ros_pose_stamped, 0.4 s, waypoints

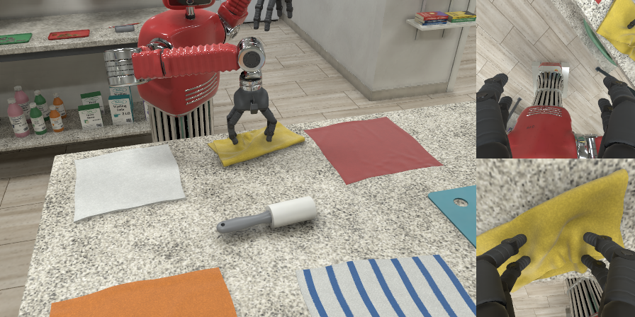R 562 -350 916, 0 0 -100, -78 -62 0, 78, tips 18 -47 147, 18 46 148, -18 47 148, -18 -47 148. L 468 -57 1153, 0 0 -100, 0 -100 0, 126, tips 18 74 147, 18 -74 147, -18 -74 147, -18 74 147. Camera 1117 -1266 1549, -46 70 -55, 84 54 -2
right_pose: {position: {x: 0.5617, y: -0.3500, z: 0.9163}, orientation: {x: 0.900, y: -0.436, z: 0.000, w: 0.001}}
right_gripper: {position: 0.0777}
right_thumb: {thumb_x: 0.0184, thumb_y: -0.0472, thumb_z: 0.1470}
right_index: {index_x: 0.0184, index_y: 0.0465, index_z: 0.1475}
right_middle: {middle_x: -0.0184, middle_y: 0.0467, middle_z: 0.1476}
right_ring: {ring_x: -0.0184, ring_y: -0.0472, ring_z: 0.1479}
left_pose: {position: {x: 0.4682, y: -0.0573, z: 1.1528}, orientation: {x: 1.000, y: 0.000, z: -0.001, w: 0.000}}
left_gripper: {position: 0.1261}
left_thumb: {thumb_x: 0.0184, thumb_y: 0.0740, thumb_z: 0.1466}
left_index: {index_x: 0.0184, index_y: -0.0740, index_z: 0.1466}
left_middle: {middle_x: -0.0184, middle_y: -0.0741, middle_z: 0.1465}
left_ring: {ring_x: -0.0184, ring_y: 0.0741, ring_z: 0.1465}

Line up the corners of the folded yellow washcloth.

right_pose: {position: {x: 0.5618, y: -0.3504, z: 0.9196}, orientation: {x: 0.904, y: -0.427, z: 0.000, w: 0.001}}
right_gripper: {position: 0.0731}
right_thumb: {thumb_x: 0.0184, thumb_y: -0.0433, thumb_z: 0.1466}
right_index: {index_x: 0.0184, index_y: 0.0350, index_z: 0.1457}
right_middle: {middle_x: -0.0184, middle_y: 0.0363, middle_z: 0.1459}
right_ring: {ring_x: -0.0184, ring_y: -0.0386, ring_z: 0.1462}
left_pose: {position: {x: 0.4681, y: -0.0573, z: 1.1526}, orientation: {x: 1.000, y: 0.000, z: -0.001, w: 0.000}}
